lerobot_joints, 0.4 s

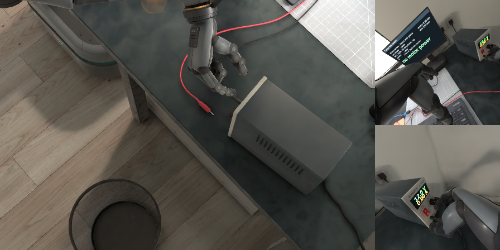R joints 72 45 -77 90 -155 81 -12, 689 -117 81, 76 25 -60, 23 -97 -12, 19, tips 16 22 123, 26 72 125, 6 44 75, -13 40 67. L joints 64 60 -38 100 -120 87 -135, 596 133 240, 0 0 -100, -100 0 0, 96, tips 17 13 122, 29 -106 123, 6 -107 125, -18 -107 121. Torso joints 550. Camera 924 -469 1125, -21 20 -96, 68 73 1
{"right_j1.pos": 71.5, "right_j2.pos": 45.2, "right_j3.pos": -76.7, "right_j4.pos": 90.5, "right_j5.pos": -154.9, "right_j6.pos": 81.4, "right_j7.pos": -11.9, "right_grip.pos": 20, "right_thumb_x.pos": 16.3, "right_thumb_y.pos": 21.9, "right_thumb_z.pos": 123.1, "right_index_x.pos": 25.8, "right_index_y.pos": 71.5, "right_index_z.pos": 125.0, "right_middle_x.pos": 5.6, "right_middle_y.pos": 43.8, "right_middle_z.pos": 74.8, "right_ring_x.pos": -13.1, "right_ring_y.pos": 40.1, "right_ring_z.pos": 66.8, "left_j1.pos": 63.7, "left_j2.pos": 59.7, "left_j3.pos": -38.0, "left_j4.pos": 100.2, "left_j5.pos": -120.4, "left_j6.pos": 86.9, "left_j7.pos": -134.7, "left_grip.pos": 100, "left_thumb_x.pos": 16.8, "left_thumb_y.pos": 12.6, "left_thumb_z.pos": 122.0, "left_index_x.pos": 29.1, "left_index_y.pos": -105.9, "left_index_z.pos": 123.5, "left_middle_x.pos": 5.6, "left_middle_y.pos": -106.9, "left_middle_z.pos": 124.6, "left_ring_x.pos": -18.0, "left_ring_y.pos": -107.0, "left_ring_z.pos": 121.0, "t1.pos": 550.4}

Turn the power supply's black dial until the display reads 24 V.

{"right_j1.pos": 76.7, "right_j2.pos": 42.8, "right_j3.pos": -85.6, "right_j4.pos": 83.1, "right_j5.pos": -152.3, "right_j6.pos": 83.7, "right_j7.pos": 0.7, "right_grip.pos": 19, "right_thumb_x.pos": 16.3, "right_thumb_y.pos": 21.5, "right_thumb_z.pos": 123.0, "right_index_x.pos": 25.6, "right_index_y.pos": 70.9, "right_index_z.pos": 125.4, "right_middle_x.pos": 5.6, "right_middle_y.pos": 44.0, "right_middle_z.pos": 74.5, "right_ring_x.pos": -13.2, "right_ring_y.pos": 40.4, "right_ring_z.pos": 66.1, "left_j1.pos": 63.5, "left_j2.pos": 59.7, "left_j3.pos": -38.1, "left_j4.pos": 100.4, "left_j5.pos": -120.5, "left_j6.pos": 86.7, "left_j7.pos": -134.5, "left_grip.pos": 100, "left_thumb_x.pos": 16.8, "left_thumb_y.pos": 12.6, "left_thumb_z.pos": 122.0, "left_index_x.pos": 29.1, "left_index_y.pos": -105.9, "left_index_z.pos": 123.5, "left_middle_x.pos": 5.6, "left_middle_y.pos": -106.9, "left_middle_z.pos": 124.6, "left_ring_x.pos": -18.0, "left_ring_y.pos": -107.0, "left_ring_z.pos": 121.0, "t1.pos": 552.6}
